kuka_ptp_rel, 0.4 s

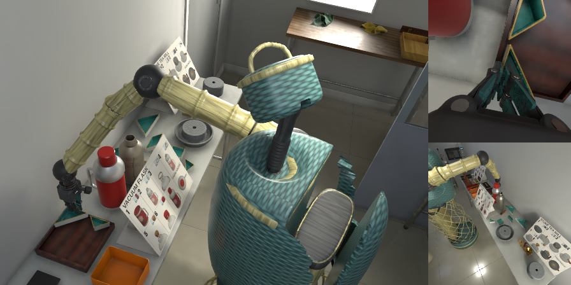R joints 106 -10 33 77 -46 -40 43, 768 160 73, 0 2 -100, -25 97 2, 3. Torso joints 843. Base. Camera -134 685 1388, 35 -64 -69, -83 -55 9

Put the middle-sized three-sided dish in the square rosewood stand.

PTP_REL {A1 -0.96, A2 -0.25, A3 -0.44, A4 -0.84, A5 -0.03, A6 0.30, A7 -0.26}
GRIP(0.0)
